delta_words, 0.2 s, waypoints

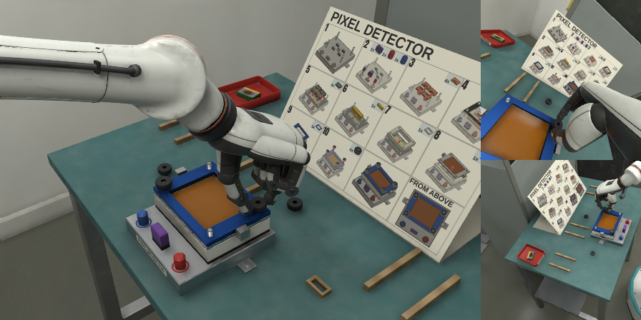R 19 515 602, 0 100 1, 86 0 51, 10, tips 21 45 176, 22 88 178, 9 64 89, -15 60 80, -31 59 72. Base. Camera 611, -1 59 81, 100 2 0

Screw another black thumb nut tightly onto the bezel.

R left 1 down 1 near 1 cw 22 close 10t502509498i502490497m500500500r500500500l501499500 B500500501
